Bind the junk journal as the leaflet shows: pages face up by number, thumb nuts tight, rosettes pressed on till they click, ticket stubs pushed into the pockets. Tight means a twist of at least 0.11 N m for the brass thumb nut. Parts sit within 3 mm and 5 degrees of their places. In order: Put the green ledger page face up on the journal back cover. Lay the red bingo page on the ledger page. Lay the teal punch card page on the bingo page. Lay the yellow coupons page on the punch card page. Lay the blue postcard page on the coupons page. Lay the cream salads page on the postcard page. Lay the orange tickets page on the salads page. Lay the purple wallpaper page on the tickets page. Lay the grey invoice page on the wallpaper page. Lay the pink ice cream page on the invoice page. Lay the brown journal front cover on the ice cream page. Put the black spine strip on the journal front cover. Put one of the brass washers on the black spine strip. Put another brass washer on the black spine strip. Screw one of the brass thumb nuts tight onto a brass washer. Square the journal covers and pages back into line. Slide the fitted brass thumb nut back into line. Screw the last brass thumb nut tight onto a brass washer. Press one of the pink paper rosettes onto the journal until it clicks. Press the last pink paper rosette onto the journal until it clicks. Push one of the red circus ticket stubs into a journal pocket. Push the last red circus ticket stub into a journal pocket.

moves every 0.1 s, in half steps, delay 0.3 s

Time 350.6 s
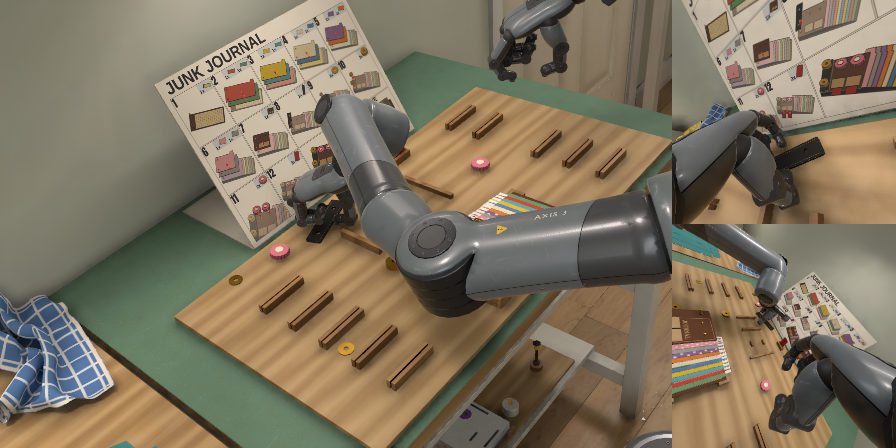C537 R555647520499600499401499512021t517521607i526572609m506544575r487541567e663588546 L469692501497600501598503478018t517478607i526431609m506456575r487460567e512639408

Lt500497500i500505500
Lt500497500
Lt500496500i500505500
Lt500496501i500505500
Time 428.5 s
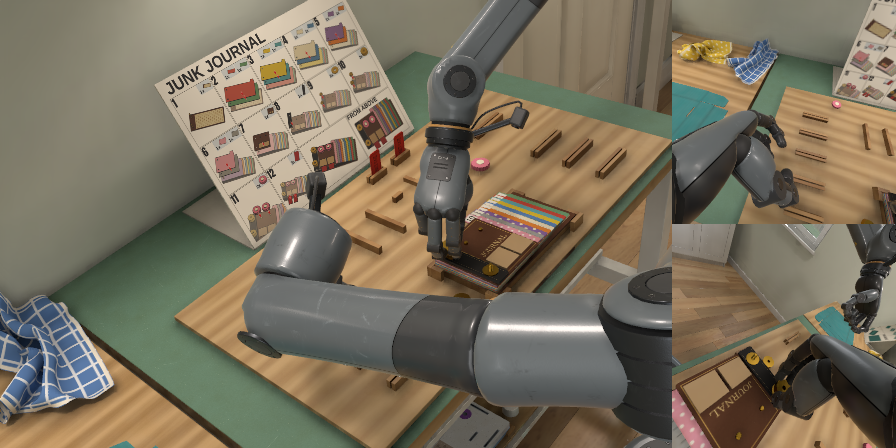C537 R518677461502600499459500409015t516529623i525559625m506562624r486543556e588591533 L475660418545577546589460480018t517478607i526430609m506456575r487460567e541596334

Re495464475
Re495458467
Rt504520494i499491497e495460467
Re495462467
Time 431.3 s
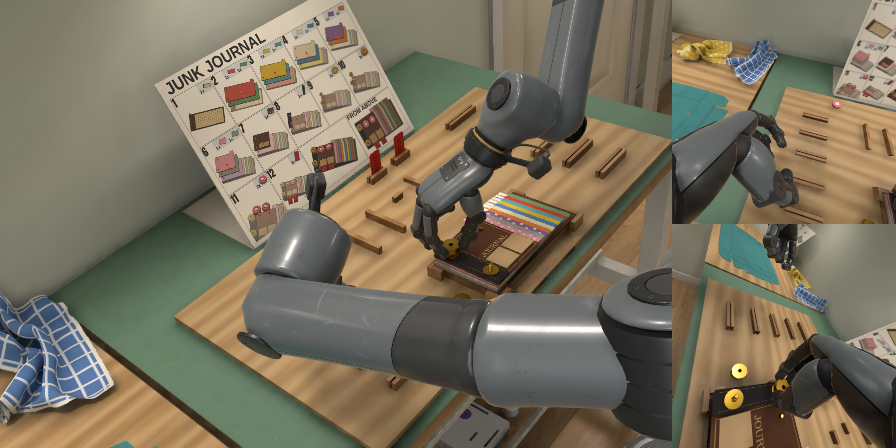C537 R517677462500600499400500497015t518530623i525560625m506563624r486543556e588586530 L475660418545577546589460480018t517478607i526430609m506456575r487460567e542597334

R501500502500556500500
R501500502500556500500e472500459
R501500502502556499500
R501498502502554499500
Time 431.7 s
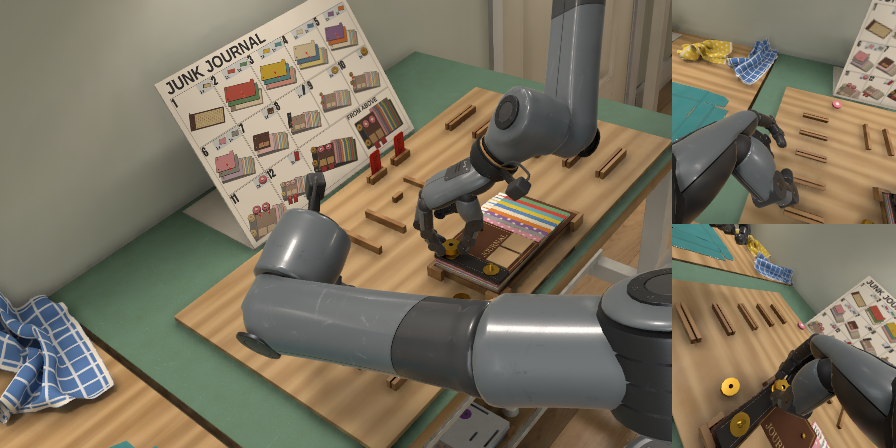C537 R517677462499600498407500538015t518530623i525560625m506563624r486543556e582587523 L474660418545576546589460480018t517478607i526430609m506456575r487460567e542596334

R501498502500548500500t500518494i499489496
R501498502500540500500
R503498501500530500500
R503498501500520500500
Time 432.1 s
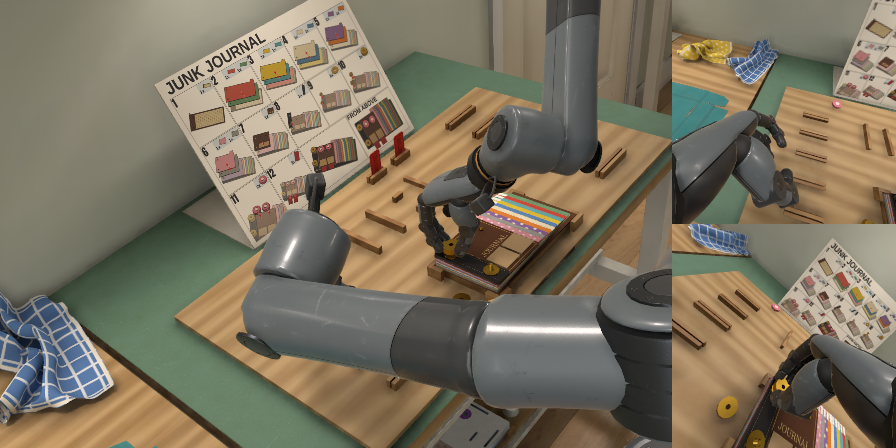C537 R517677463499600499429500570015t518530623i525560625m506563624r486543556e577588515 L474660418545576546589460480018t517478607i526430609m506456575r487460567e542597334

hold
R503498501500502500500
hold
hold
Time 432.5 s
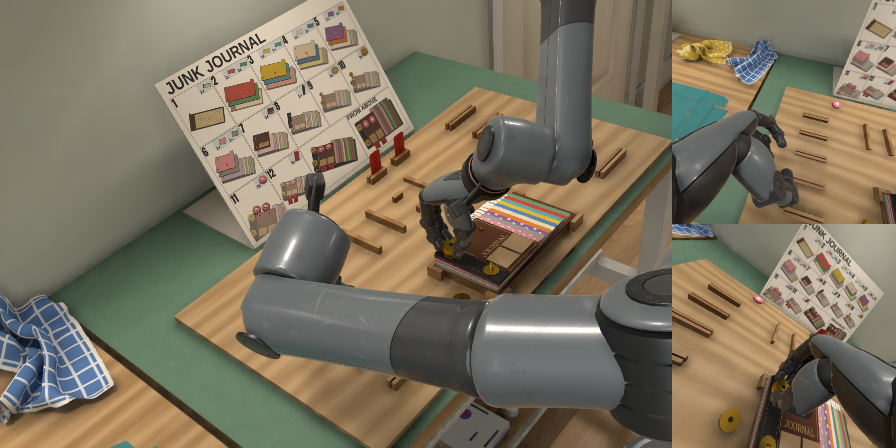C537 R517677463499600500441500581015t518530623i525560625m506563624r486543556e575589512 L474660418545576546589460480018t517478607i526430609m506456575r487460567e541597334

Rt500513496i499492497m500493497
Rt500504499i500498499m500498499
Rt500499500i500501500m500501500
Rt500499500i500501500m500501500
Rt500498500i500501500m500502500
Rt500498500i500502500m500502500
Rt499494500i501507500m500506500r500499502
Rt499489500i502516499m500511500r500498506
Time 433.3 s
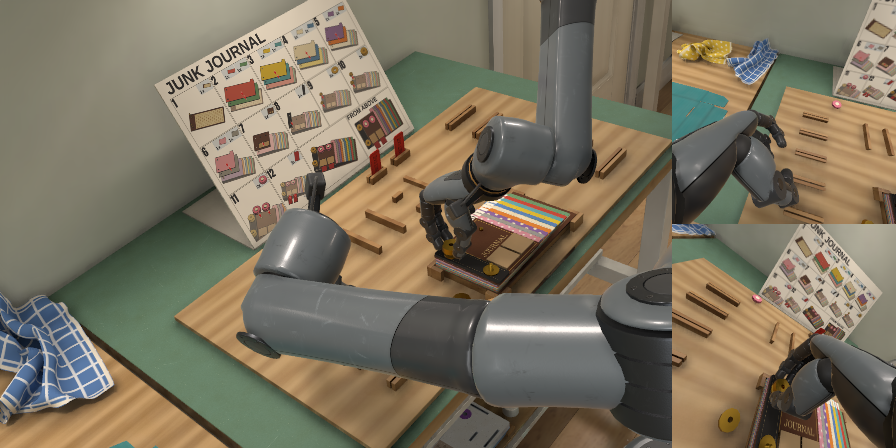C537 R517677463499600500441500581019t518528623i525563625m506565625r486543556e575589512 L475660418545576546589460480018t517478607i526430609m506456575r487460567e541597334

Rr500498507
R500500500t499494500i501508500r500498506
Ri500501500r500499505
Rm500501500
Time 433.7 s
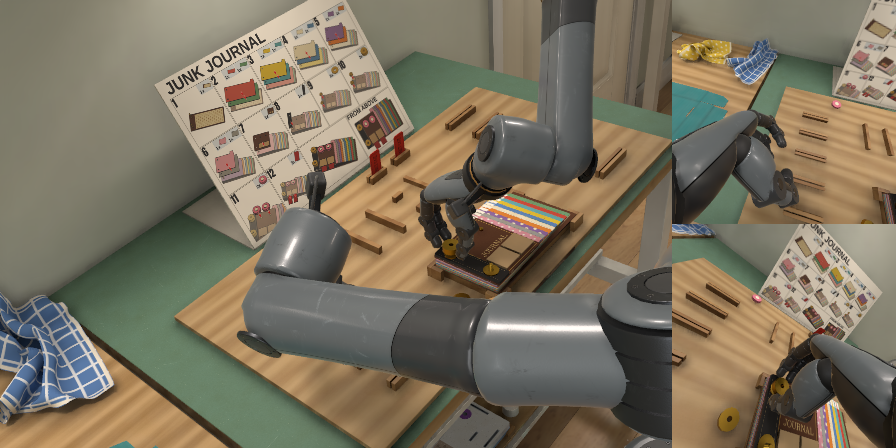C537 R517677463499600500441500581037t517520623i526574625m506573625r487541560e575589512 L475660418545577546589460480018t517478607i526430609m506456575r487460567e541597334

hold
Ri500499500
Rr500500501
hold
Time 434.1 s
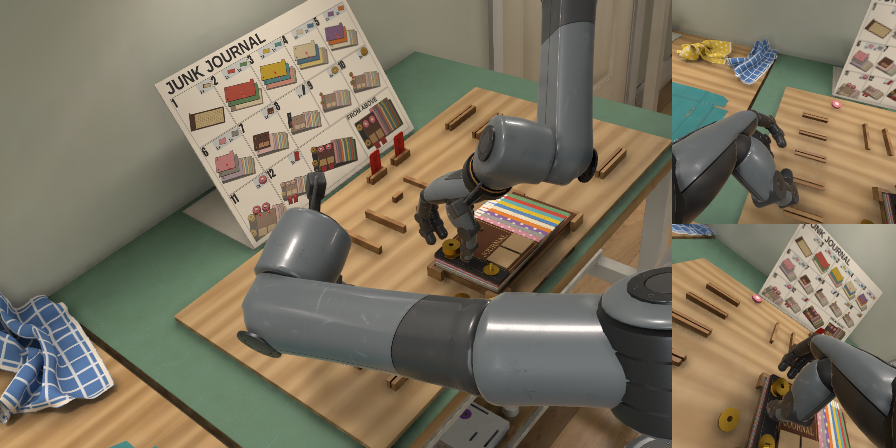C537 R517677463499600499441500581044t517516623i526577625m506577625r487540567e575589512 L475660418545577546589460480018t517478607i526430609m506456575r487460567e541597334

hold
R500500500500480500500e510490510
R500500500500454500500
R500498500500428500500
R502500499498408501500e544490564
R503500501498400501500
R503500501499398498500e551498564
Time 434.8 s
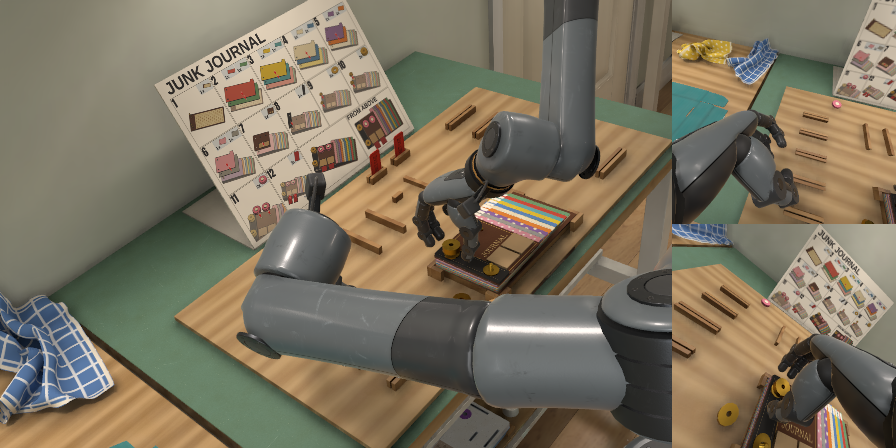C537 R517677463499600499424500565044t517516623i526577625m506577625r487540567e579587518 L475660418545576546589460480018t517478607i526430609m506456575r487460567e542597334

R503500501499396498500e547494550
R503500501497398499500
R503500501497414499500e522468500
R502500499497430499500
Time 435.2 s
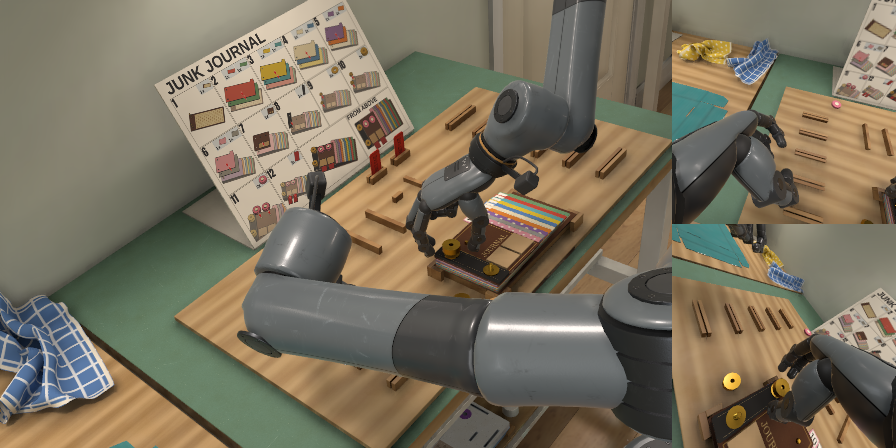C537 R517677462501600500401501486044t517516623i526577625m506577625r487540567e589586530 L475660418545577546589460480018t517478607i526430609m506456575r487460567e542597334

R501500497497436499500
R498498497498438501500e477400356
R493492500499440503500
R502496503500440500500e476482422
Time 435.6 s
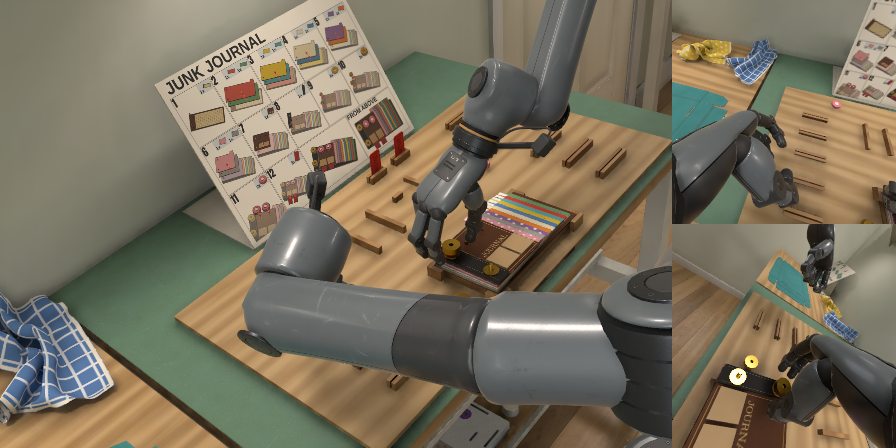C537 R518678462502600499421501438044t517516623i526577625m506577625r487540567e590574522 L475660418545577546589460480018t517478607i526430609m506456575r487460567e542597334

R502500503499432498500e471514464
R504502502499414498500e462542494
R503504501499402498500e458566519
R503504501501398497500e454582529
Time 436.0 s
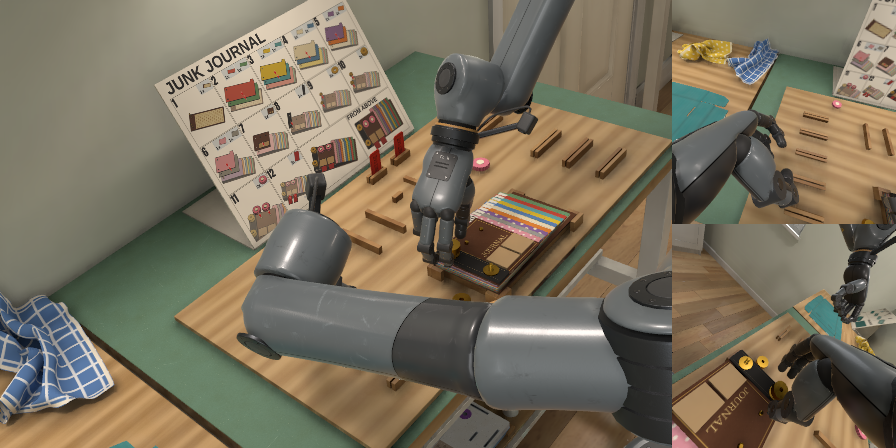C537 R517677461500600499457500410044t517516623i526577625m506577625r487540567e585567503 L475660418545576546589460480018t517478607i526430609m506456575r487460567e542596334

R502502503501398497500e455592523
R502502503499398498500e456598511
R499502503500398500500e459596489
R498502501500398500500e463584467
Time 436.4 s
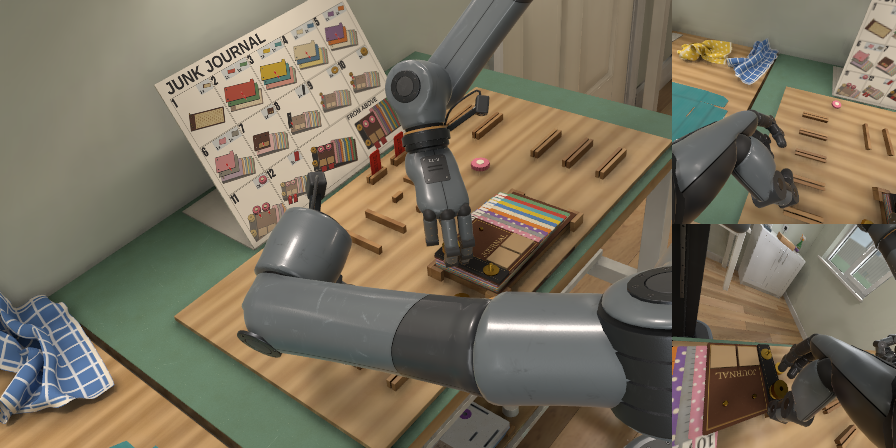C537 R518677462501600500529500404044t517516623i526577625m506577625r487540567e576582507 L475660418545577546589460480018t517478607i526430609m506456575r487460567e542596334

R498502501502398499500
R499502498502398499500
R499500498500398500500
R499500498500398500500
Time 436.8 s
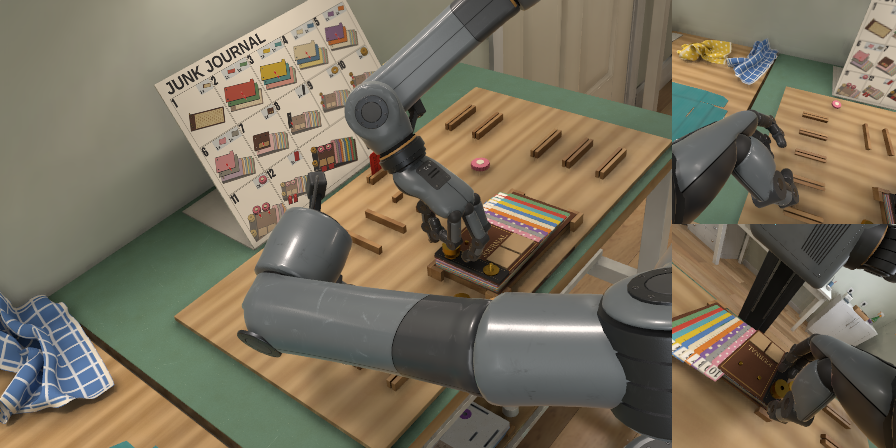C537 R519677463501600501587500451044t517516623i526577625m506577625r487540567e568599500 L475660418545577546589460480018t517478607i526430609m506456575r487460567e542597334

R499502498500398500500e498488458
R499502498500398500500e501484480
R499502498500398500500e505476494
R498502497500396500500e509466503
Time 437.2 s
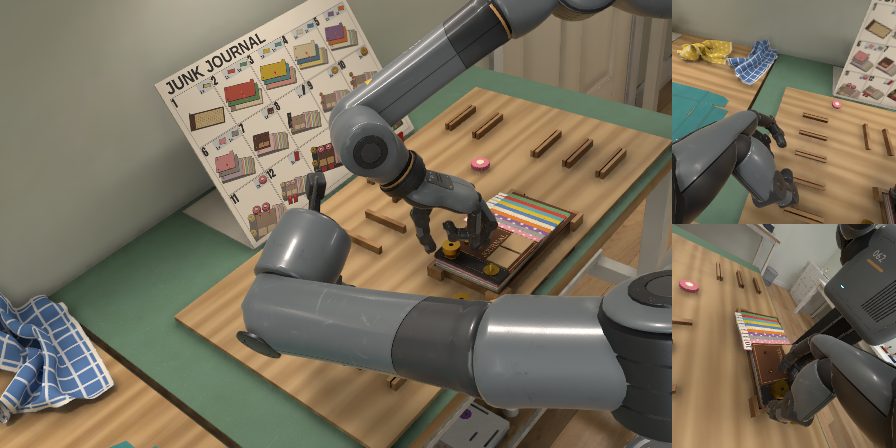C537 R519677463500600501597500526044t517516623i526577625m506577625r487540567e566599488 L475660418545577546589460480018t517478607i526430609m506456575r487460567e542597334

R498500497498396501500
R498498497498398501500
R498500497498398501500
R498498497498398501500
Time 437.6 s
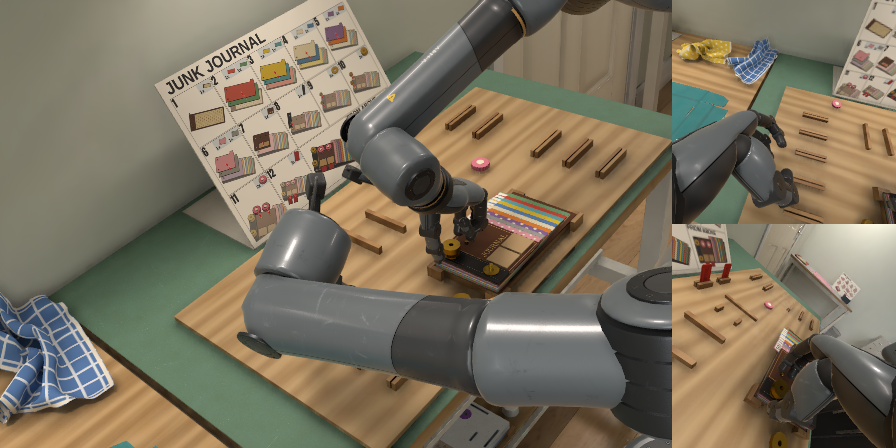C537 R518677464500600501551499586044t517516623i526577625m506577625r487540567e568591489 L475660418545576546589460480018t517478607i526430609m506456575r487460567e541596334

R501498497500398500500
R501500497500398500500
R501500497498400501500
R502498499498400501500e540468558
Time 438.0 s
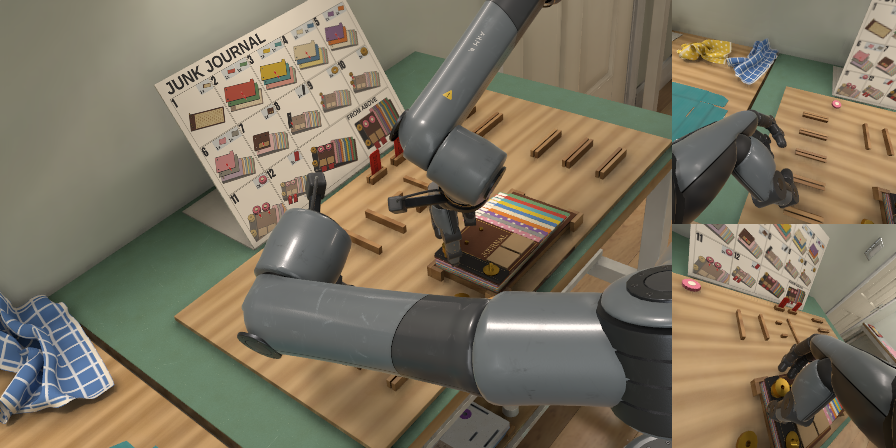C537 R517677463499600500477500597044t517516623i526577625m506577625r487540567e574580495 L475660418545576546589460480018t517478607i526430609m506456575r487460567e541596334

R502498499500398500500
R503500498500398500500
R503500501497410499500
R501500502497430499500
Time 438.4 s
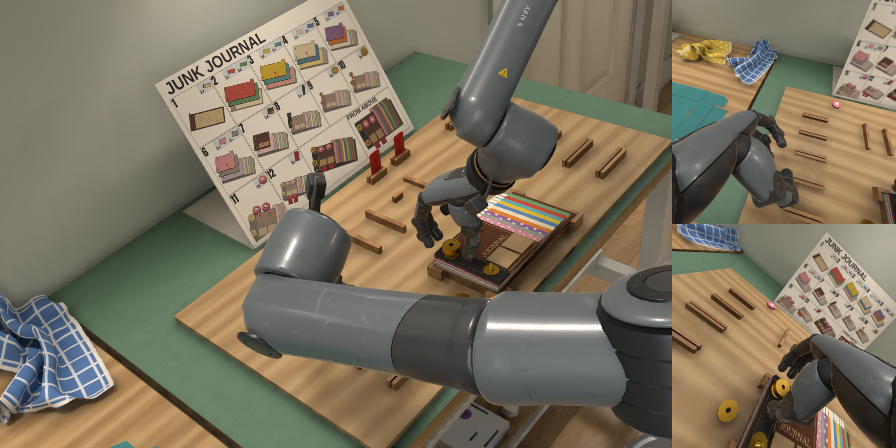C537 R517677462500600499410500545044t517516623i526577625m506577625r487540567e581574507 L475660418545576546589460480018t517478607i526430609m506456575r487460567e541597334

R499500503498454501500
R498502501498480501500e507502514
hold
hold
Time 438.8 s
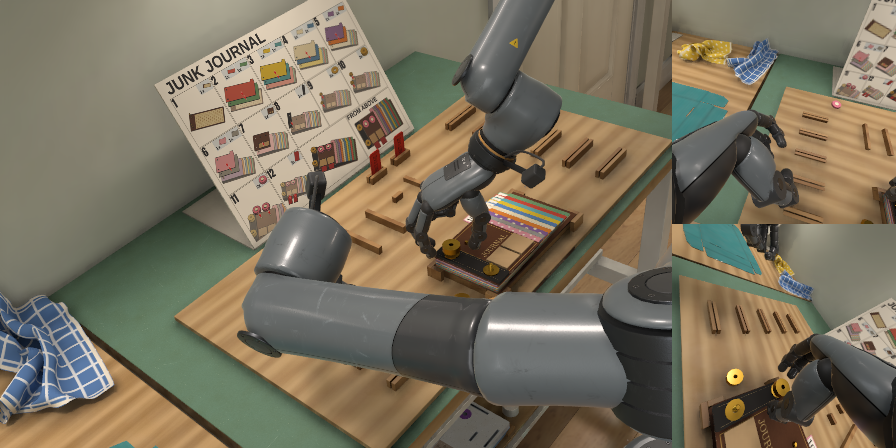C537 R517677462500600499400500494044t517516623i526577625m506577625r487540567e587576520 L475660418545577546589460480018t517478607i526430609m506456575r487460567e542597334

hold
Rt500505500i500495500m500495500
hold
Ri500495500m500495500
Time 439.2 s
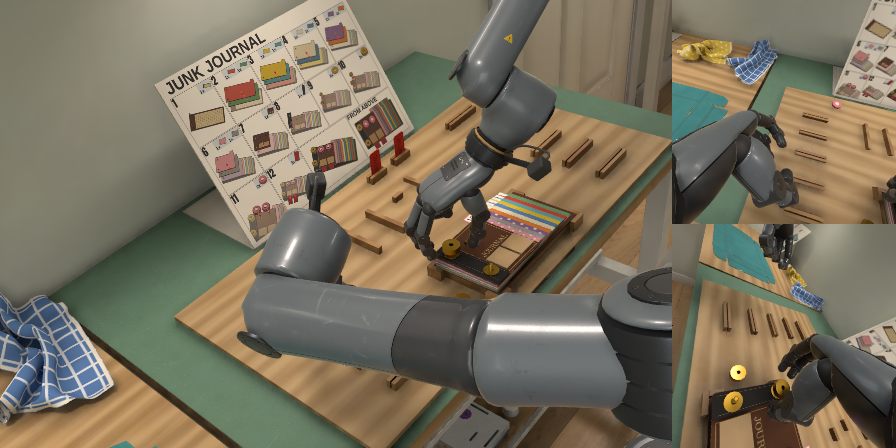C537 R517677462500600498401500490044t517516623i526577625m506577625r487540567e587575520 L475660418545577546589460480018t517478607i526430609m506456575r487460567e542596334

Rt500504500i500495500m500495500
Ri500495500m500495500
Rt500504500i500495500m500495500
Rt500504500i500495500m500495500
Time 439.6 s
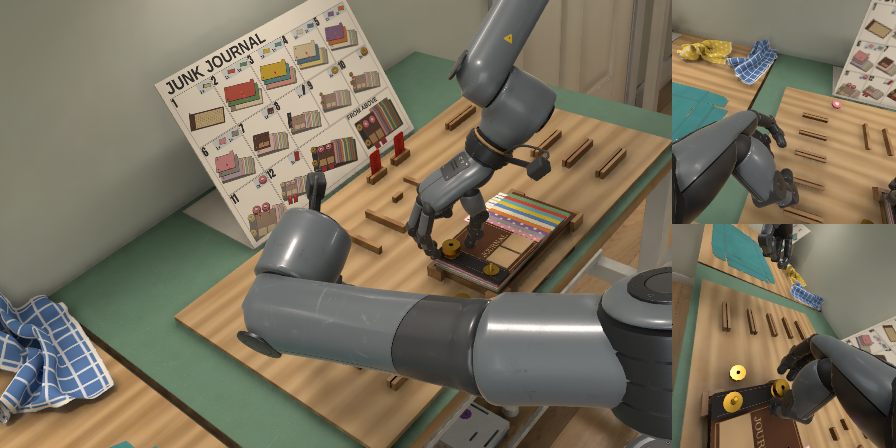C537 R517677462500600498401500490033t517521623i526571625m506571625r487540567e587575520 L475660418545577546589460480018t517478607i526430609m506456575r487460567e541596334

Rt500504500i500495500m500495500
Rt500504500i500495500m500495500
Rt500504500i500495500m500495500
Rt500499500i500497500m500499500
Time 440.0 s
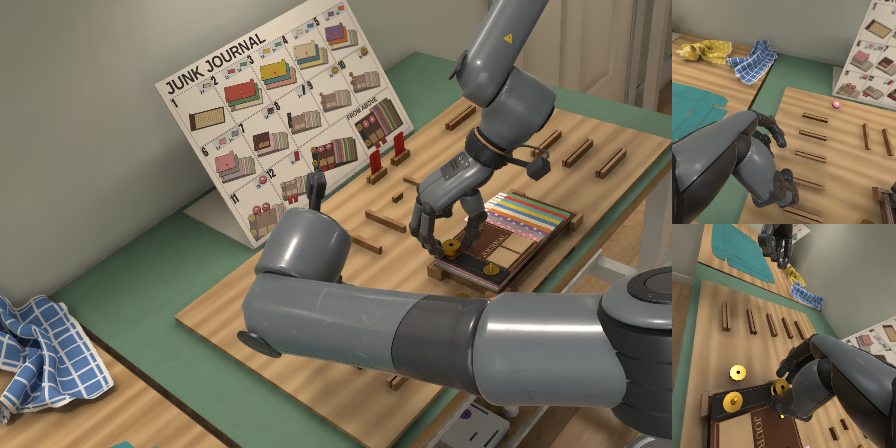C537 R517677462500600498401500490023t517525624i525564625m506565625r487540567e587575520 L475660418545577546589460480018t517478607i526430609m506456575r487460567e541596334

Rt501507498i500497499m500497498r500500499
Rt502515496i500494498m500494497r500500497
Rt502521494i499491497m500491496
Rr500500497
Rt501517495r500500497
Rt501513497i499493498m500493498r500500497
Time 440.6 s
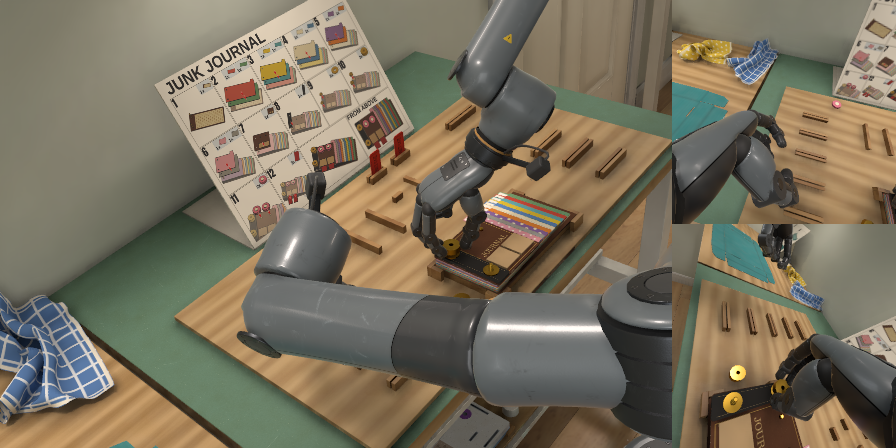C537 R517677462500600498401500490018t517527623i525562625m506562624r487540565e587575520 L475660418545577546589460480018t517478607i526430609m506456575r487460567e541596334

Rr500500497
Rr500500497
R500498500500504500500m500493497
R500500500502512499500r500501498
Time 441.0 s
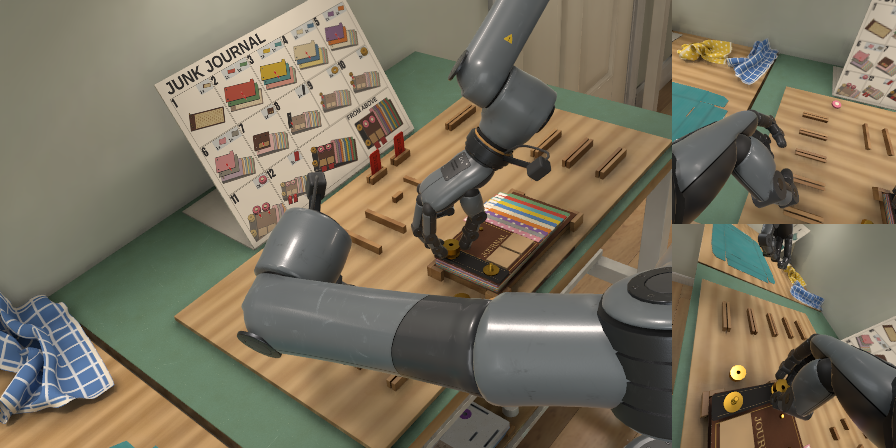C537 R517677462500600498401500490017t517528623i525562625m506562625r487540561e587575520 L475660418545577546589460480018t517478607i526430609m506456575r487460567e541596334

R500500500502524499500
R501500502500536500500
R501500502500548500500r500501499
R501500502500560500500
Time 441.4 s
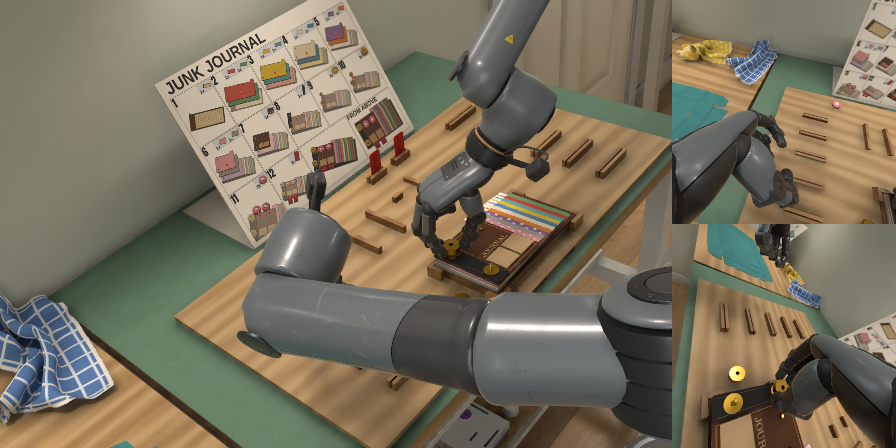C537 R517677462500600499400500496017t517528623i525561625m506562625r487541559e586575517 L475660418545577546589460480018t517478607i526430609m506456575r487460567e541596334

R501500502500568500500t501514496m500492497r500501499
R501500502502570499500t502516495i499492497m500491496r500501499e474502445
R501500502502568499500t502518495i499491497m500490496
R501500502500568500500t502519495
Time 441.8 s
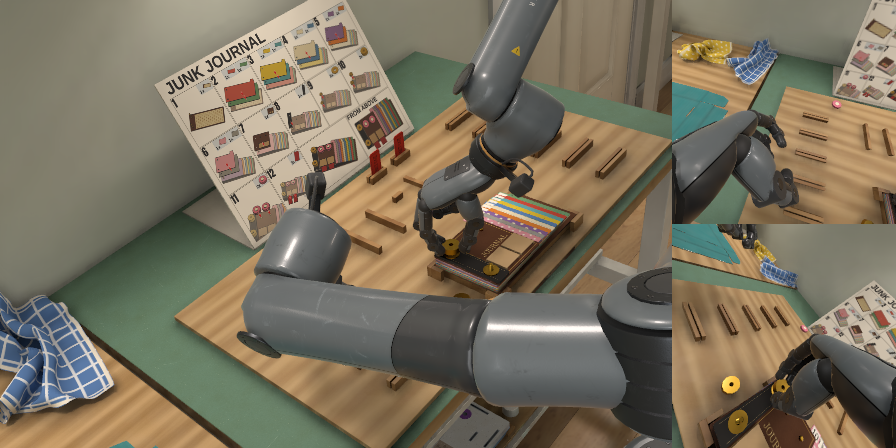C537 R517677462499600498406500535017t516528623i525561625m506562625r487542557e582574509 L475660418545577546589460480018t517478607i526430609m506456575r487460567e542596334

R502500503500568500500
R504500502502568499500i499491497
R504500502502568499500
R504500502500568500500
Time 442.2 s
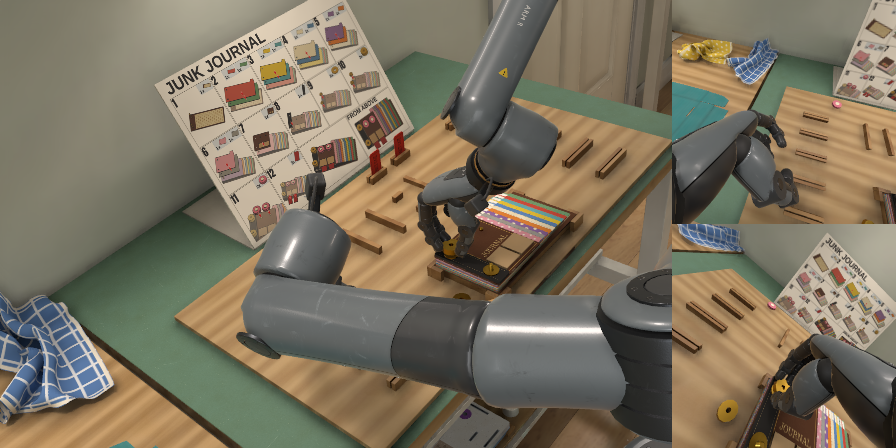C537 R517677463499600499437500577016t516529623i525561625m506562625r486543557e576577499 L474660418545577546589460480018t517478607i526430609m506456575r487460567e542597334

R504500502500570500500
R504500502500570500500
R504500502500568500500
R504500502500568500500
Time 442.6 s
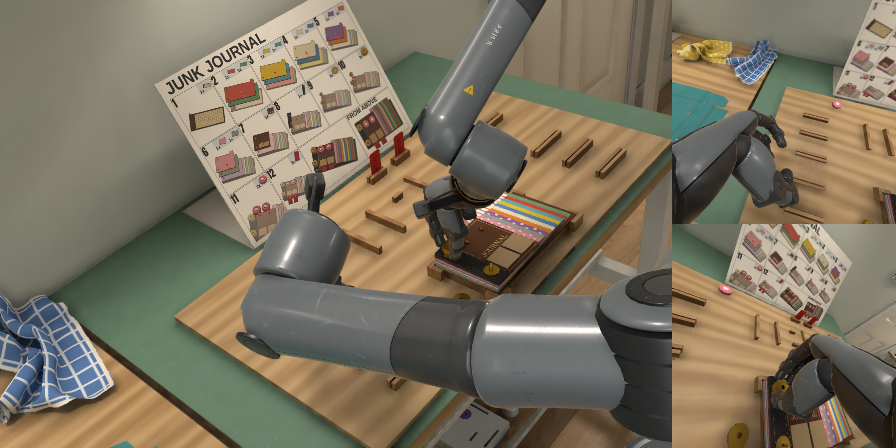C537 R517677463498600500484500599016t517529624i525561625m506562625r486543557e572584492 L474660418545577546589460480018t517478607i526430609m506456575r487460567e541597334

R504500502500568500500e485534486
R504500502499568498500
R504502499499568498500
R504502499500568500500
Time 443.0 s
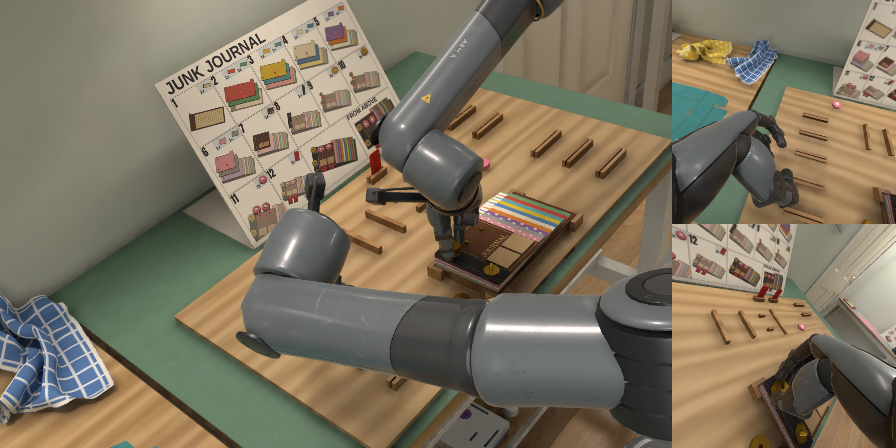C537 R517677464499600501541499591016t517528624i525561624m506562625r486543557e568591489 L474660418545577546589460480018t517478607i526430609m506456575r487460567e541596334

R504502499500568500500
R504500499498570501500
R504500499498570501500
R504502499500568500500
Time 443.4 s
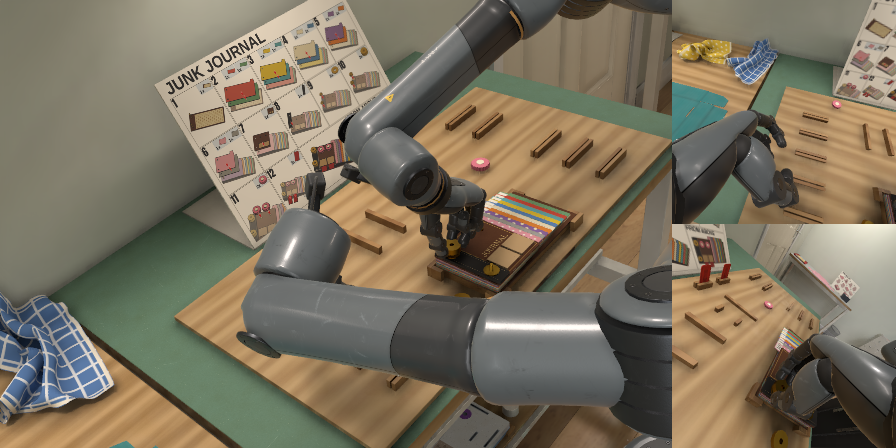C537 R518677464500600502577499564016t517528624i525561624m506562625r486543557e566600489 L474660418545577546589460480018t517478607i526430609m506456575r487460567e541596334

R503502498500568500500
R503502498498570501500
R503500498498570501500
R503500498498570501500e511498548
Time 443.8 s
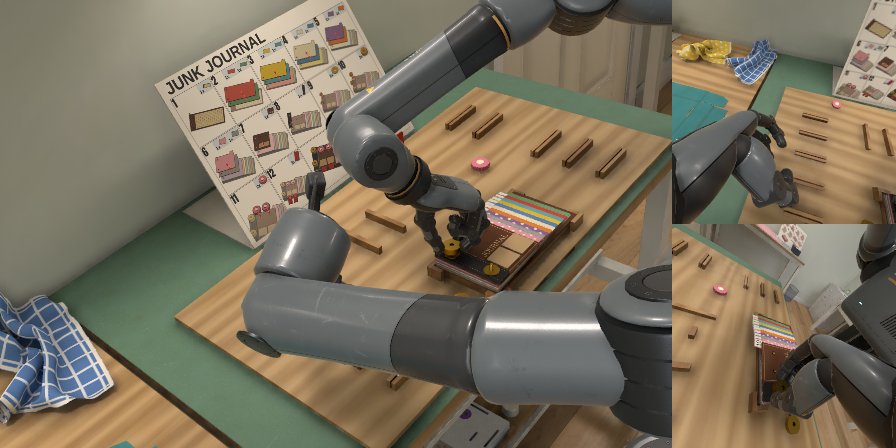C537 R518677463500600503599499517016t517528624i525560624m506562625r486543557e566606495 L474660418545577546589460480018t517478607i526430609m506456575r487460567e541596334

R502500496498570501500
R501500497498570501500
R501500497498568501500
R501500497498570501500t501517495i500494498m500492497
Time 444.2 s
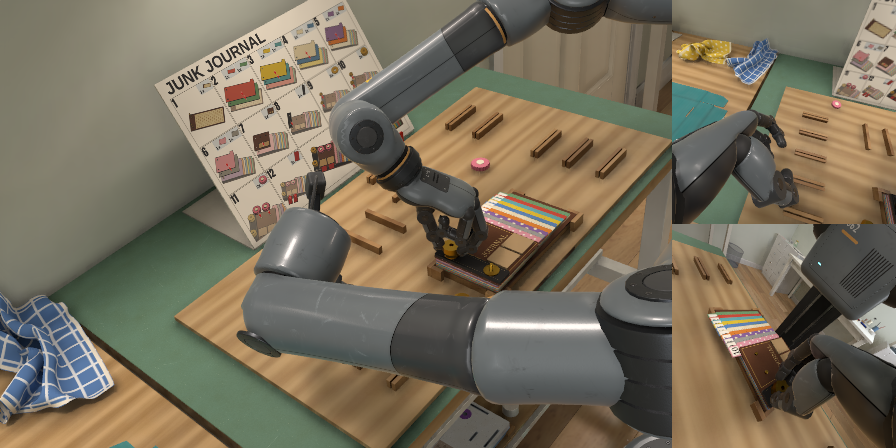C537 R519677463501600502591500459016t517528624i525560624m506561625r486543557e568606505 L475660418545577546589460480018t517478607i526430609m506456575r487460567e542597334

R501500497498570501500t501514496i500496498m500494497
R501500497498568501500
R501500497500568500500t501516495i500495498m500492497
R500500500500570500500t502518494i500494498
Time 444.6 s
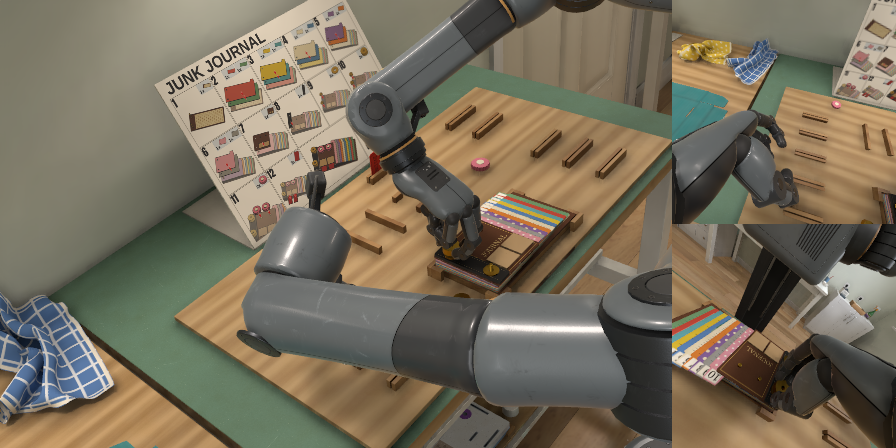C537 R519677462502600501563500423016t516528624i525560624m506562625r486543557e574604518 L475660418545577546589460480018t517478607i526430609m506456575r487460567e542597334

R500498500498570501500t502520494i499493498m500490496e538470542
R499498498498568501500t502519494
R499500498500568500500
R499500498500570500500
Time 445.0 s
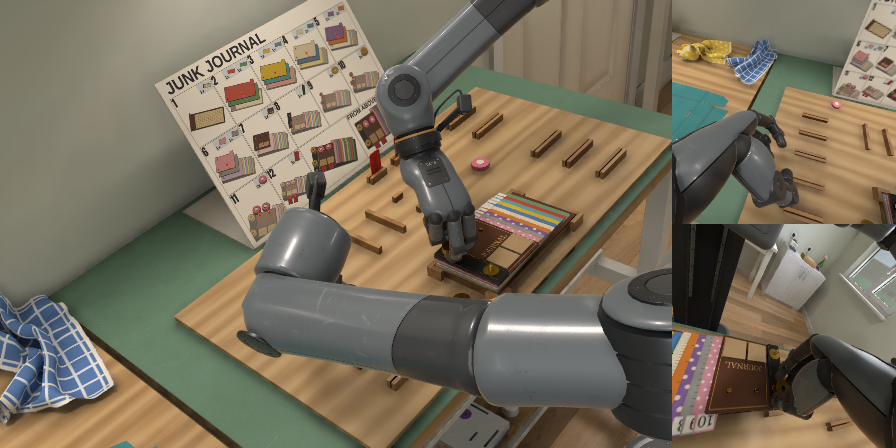C537 R518677462502600501516500401016t516529623i525560624m506562625r486543557e582599528 L475660418545576546589460480018t517478607i526430609m506456575r487460567e542597334

R500500500500570500500
R498500501500568500500
R497500499501568502500
R499500498501570502500
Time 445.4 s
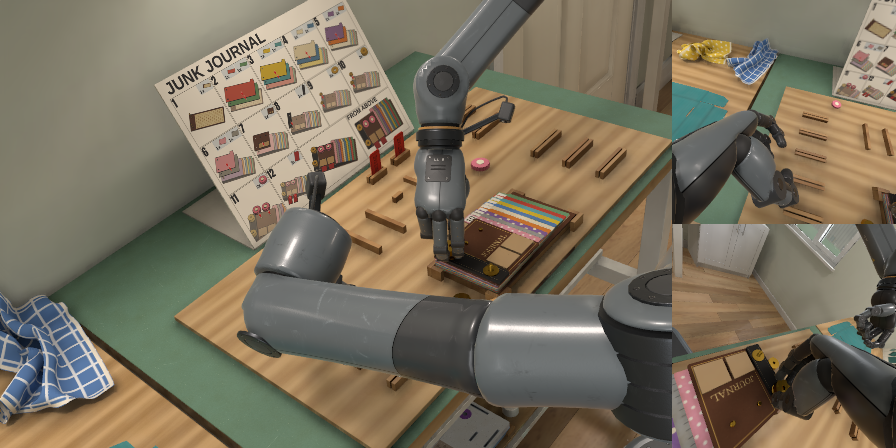C537 R518677461502600499459500409016t516529623i525560624m506562625r486543557e588590531 L475660418545576546589460480018t517478607i526430609m506456575r487460567e542597334

R499500498500570500500
R499500498500568500500
R499498498500568500500
R499498498500570500500e498436377
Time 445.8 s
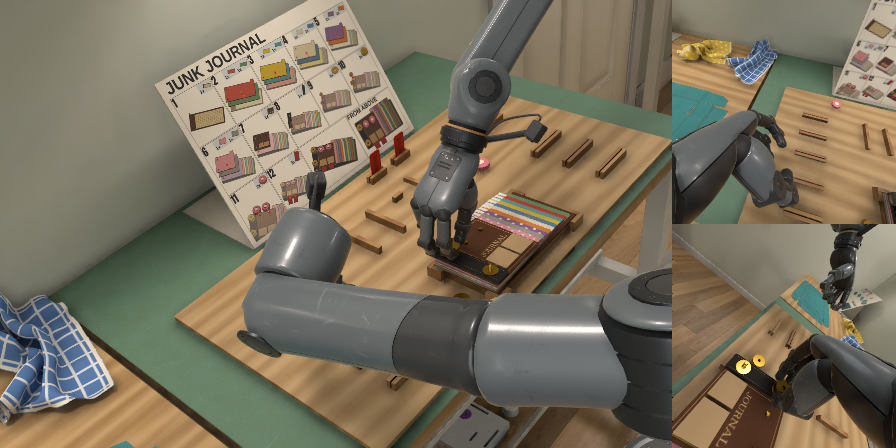C537 R517677462501600499423500437016t516529623i525560624m506562625r486543557e590573520 L475660418545577546589460480018t517478607i526430609m506456575r487460567e542597334

R500500500503570501500e501452378
R499500503504570499500e507466376
R498500501503566501500e511478381
R501500502503542501500
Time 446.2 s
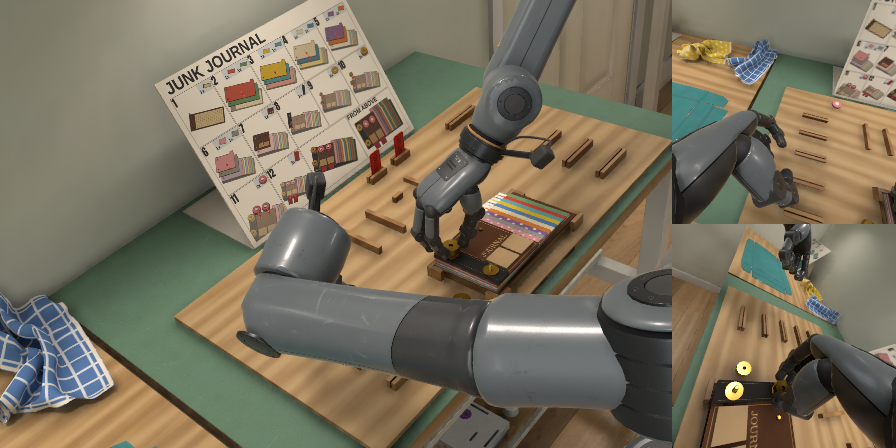C537 R517677462501600497401500483016t516529623i525560624m506562625r486543557e589560496 L475660418545576546589460480018t517478607i526430609m506456575r487460567e541596334

R503500501502516499500
R503500501500502500500t503513497i500495499m500491497
Rt503514496m500491496
Rt503516495i500493498m500490495
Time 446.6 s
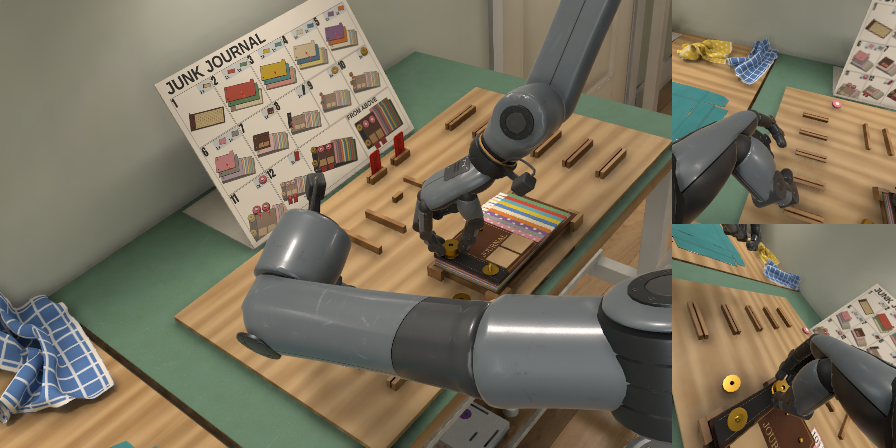C537 R517677462500600499403500522016t516529623i525560624m506562625r486543557e591557478 L475660418545576546589460480018t517478607i526430609m506456575r487460567e542597334

Rt501518494i499492497m500489495
Rt500510498i500495499m500494498
Rt500501500i500499500m500499500
Rt500499500i500501500m500501500
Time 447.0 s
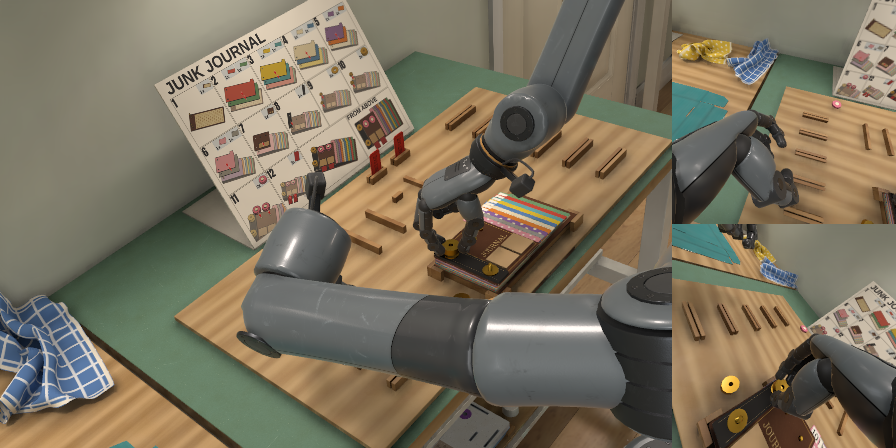C537 R517677462499600499403500522016t518529623i525561625m506562625r486543557e591557479 L475660418545576546589460480018t517478607i526430609m506456575r487460567e542597334

Rt500498500i500502500m500502500
Rt500498500i500502500m500502500
Rt500497500i500503500m500502500
Rt500493500i501510500m500508500r500499503
Rt499491500i501512500m500511500r500499505
Rt499494500r500499505
Rr500499506
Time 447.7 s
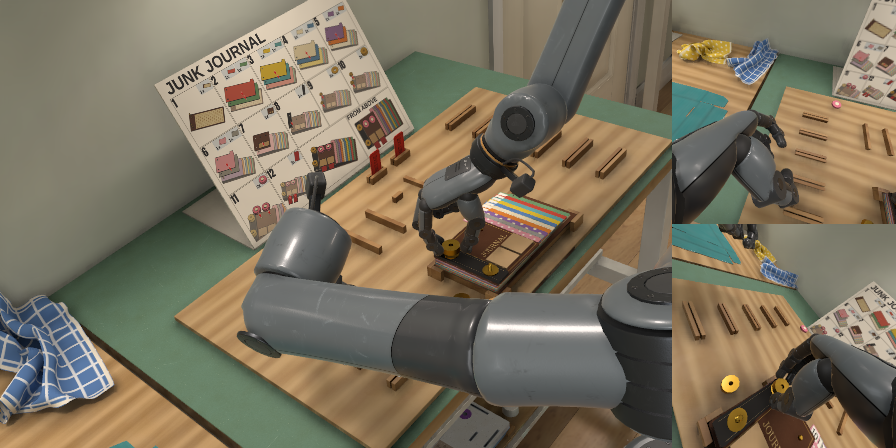C537 R517677463499600499402500522024t518525624i525565625m506566625r486543557e591557479 L475660418545577546589460480018t517478607i526430609m506456575r487460567e541597334

Rm500501499r500499505
Rr500499504
hold
hold
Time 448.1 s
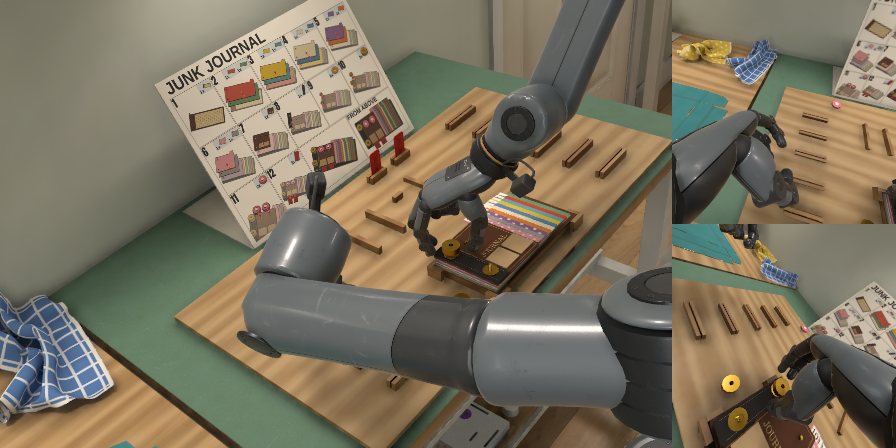C537 R517677462500600499402500522041t517518624i526576625m506576625r487541564e591557479 L475660418545577546589460480018t517478607i526430609m506456575r487460567e541597334

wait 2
R500500500500480500500e492506556
R502500499500454500500
R500500500499428498500
R501500502499408498500
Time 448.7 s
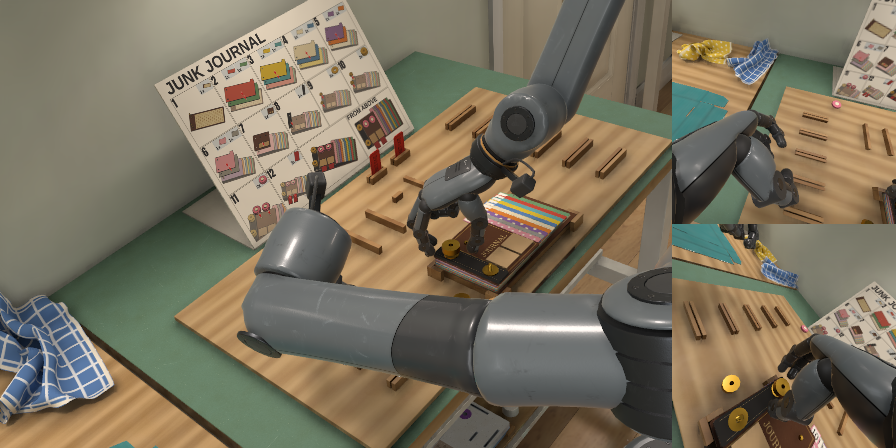C537 R517677462500600499401500516042t517518624i526576625m506576624r487540566e590557483 L475660418545576546589460480018t517478607i526430609m506456575r487460567e541597334

R502500503498398501500
R502500503498396501500
R501500504498396501500
R501500504499396498500
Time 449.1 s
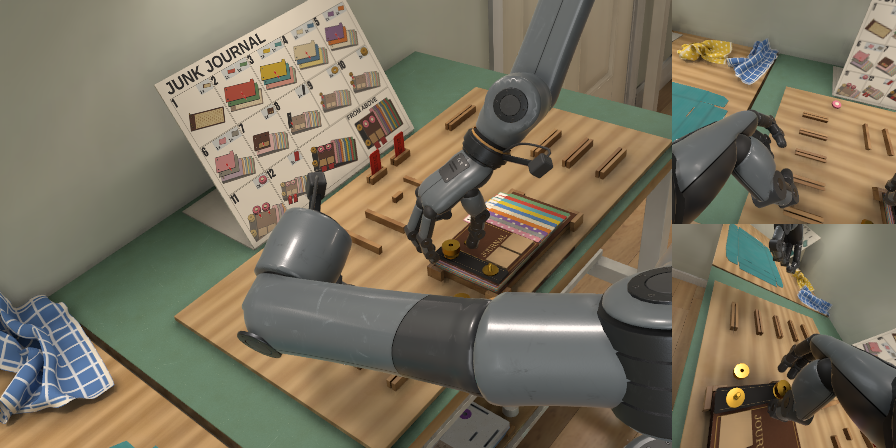C537 R517677461501600499407501464042t517518624i526576625m506576624r487540566e590568513 L475660418545577546589460480018t517478607i526430609m506456575r487460567e542597334

R501500504499398498500
R501500502499398498500
R501500502499396498500
R501500502499396498500
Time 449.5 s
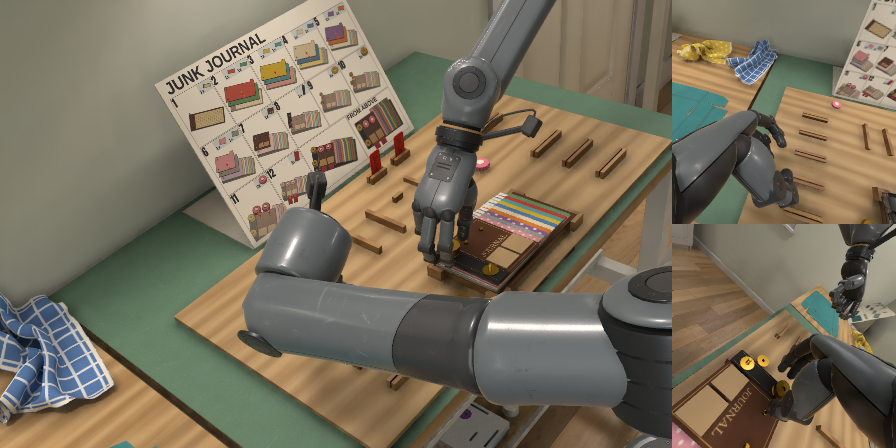C537 R518677462501600500459501409042t517518624i526576625m506576624r487540566e586584526 L475660418545577546589460480018t517478607i526430609m506456575r487460567e542597334

R501500502499396498500
R500498500500398500500
R500498500500398500500
R499498498502396499500
